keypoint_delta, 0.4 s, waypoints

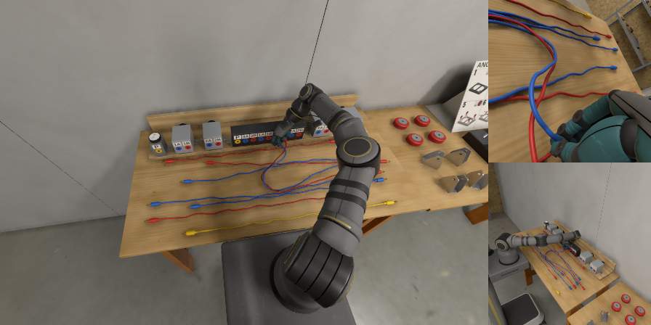R 140 649 559, -2 99 12, -84 5 -53, 0, tips 17 39 103, 21 45 106, 8 49 106. Base. Head -9 55. Camera 1553, 0 82 58, 100 0 0

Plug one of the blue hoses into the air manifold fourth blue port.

R497499510500499504500500505t501527482i494480490m495480489 B501500500 E500500
